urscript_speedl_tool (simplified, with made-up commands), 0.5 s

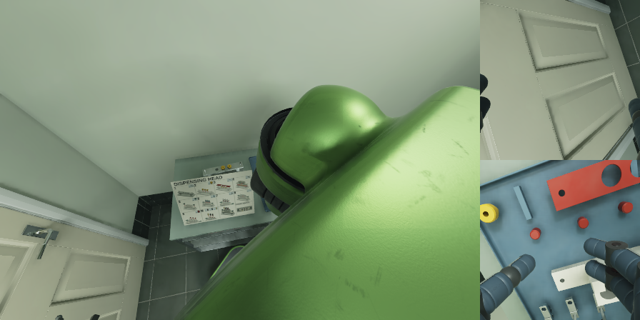R 470 852 475, -1 100 0, -100 -1 0, 46, tips 0 -32 145, 12 31 147, -12 31 146. L -572 807 -162, -65 71 28, 65 71 -27, 126, tips 0 75 145, 12 -74 147, -12 -74 147. Base. Head -52 55. Camera 991, 0 82 57, 100 0 0

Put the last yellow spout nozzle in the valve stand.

right: speedl(in_tool([0.051, -0.168, 0.067, 0.00, 0.00, 0.00]), a=5)
right: rq_move(163)
right: set_thumb([0.000, 0.000, 0.000])
right: set_index([0.000, 0.000, 0.000])
right: set_middle([0.000, 0.000, 0.000])
left: speedl(in_tool([0.000, 0.000, -0.001, 0.00, 0.00, 0.00]), a=5)
left: rq_move(0)
left: set_thumb([0.000, 0.000, 0.000])
left: set_index([0.000, 0.000, 0.000])
left: set_middle([0.000, 0.000, 0.000])
set_base([0.000, 0.000, 0.000])
set_head([0.00, 0.00])
